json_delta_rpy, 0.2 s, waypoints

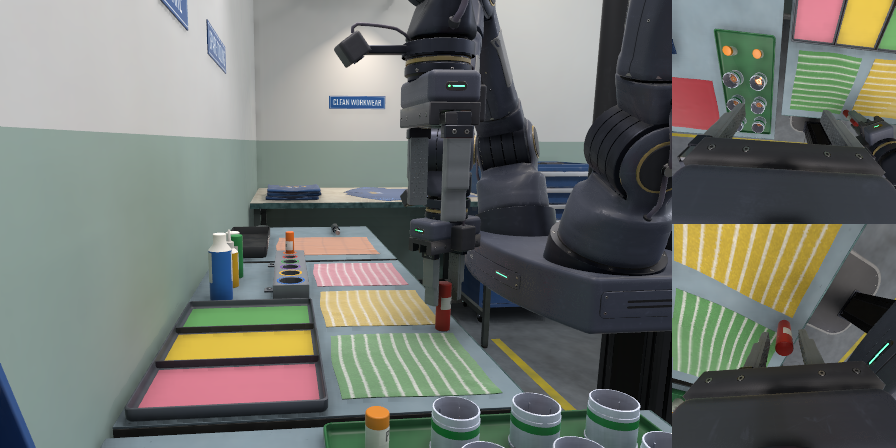R 291 102 57, 0 0 -100, -87 -50 0, 41. L 386 340 233, 0 0 -100, 0 -100 0, 110. Base. Camera 539 829 291, -11 -98 -16, -99 11 0

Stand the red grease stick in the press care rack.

{"right": {"position": {"x": -0.3, "y": 0.0, "z": 0.0}, "rotation": {"roll": 0.1, "pitch": 0.0, "yaw": 0.0}, "grip": 0.34}, "left": {"position": {"x": 0.0, "y": 0.1, "z": 0.0}, "rotation": {"roll": 0.1, "pitch": -0.1, "yaw": 0.0}}, "base": {"forward": 0.1, "left": 0.1, "turn_left": 0.0}}
